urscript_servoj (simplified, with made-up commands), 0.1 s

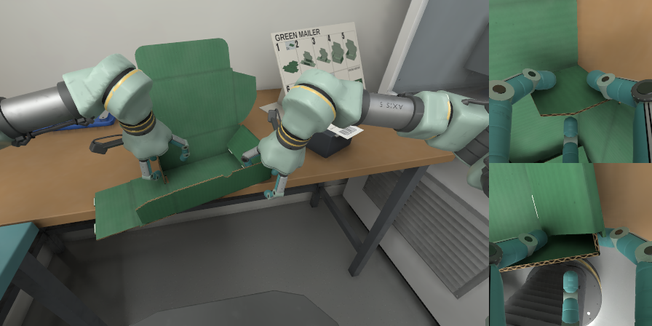R joints 97 42 -84 118 -126 98 -15, 499 -129 33, 32 19 -93, -40 -86 -32, 57, tips 0 -36 146, 32 18 147, -31 18 147. L joints 99 29 -86 101 -136 108 80, 575 112 50, 38 -1 -93, 68 68 27, 55, tips 0 28 146, 23 -13 145, -46 -26 147. Torso joints 173. Base. Camera 111 -14 401, 77 -13 -63, -17 -99 0
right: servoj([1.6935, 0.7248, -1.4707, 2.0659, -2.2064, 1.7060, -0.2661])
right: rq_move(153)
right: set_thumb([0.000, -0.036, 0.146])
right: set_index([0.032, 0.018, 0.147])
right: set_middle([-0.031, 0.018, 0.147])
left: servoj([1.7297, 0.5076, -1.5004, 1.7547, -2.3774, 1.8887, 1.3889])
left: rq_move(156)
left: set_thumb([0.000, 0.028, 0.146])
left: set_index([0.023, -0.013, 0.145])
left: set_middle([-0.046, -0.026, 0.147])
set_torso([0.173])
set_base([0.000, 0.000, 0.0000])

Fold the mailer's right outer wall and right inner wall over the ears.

right: servoj([1.6940, 0.7246, -1.4708, 2.0636, -2.2055, 1.7056, -0.2686])
right: rq_move(156)
right: set_thumb([0.000, -0.035, 0.146])
right: set_index([0.031, 0.017, 0.146])
left: servoj([1.7139, 0.5032, -1.5040, 1.7596, -2.3901, 1.8791, 1.4031])
left: rq_move(180)
left: set_thumb([0.000, 0.021, 0.147])
left: set_index([0.019, -0.011, 0.147])
left: set_middle([-0.040, -0.023, 0.147])
